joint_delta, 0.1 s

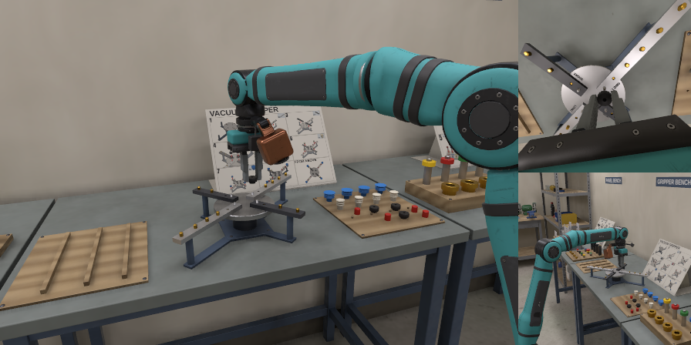R joints -15 15 79 0 86 -165, 788 187 127, 0 0 -100, 0 -100 0, 24. Camera -25 487 412, 89 -35 -30, -37 -93 -2

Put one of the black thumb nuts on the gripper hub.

R500500503504496475476
